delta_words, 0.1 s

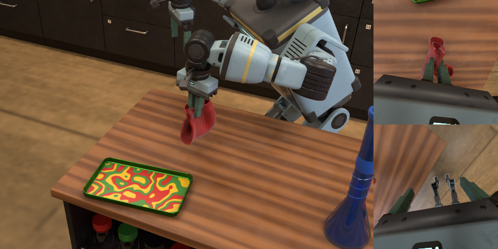R -13 686 1473, 0 100 0, -35 0 94, 110. L 31 757 1146, -4 100 1, -77 -4 63, 10. Camera 891, 1 57 82, 100 -1 0

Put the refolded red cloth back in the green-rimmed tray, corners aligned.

R right 0 L left 4 up 6 near 3 cw 9 tipleft 1 close 5
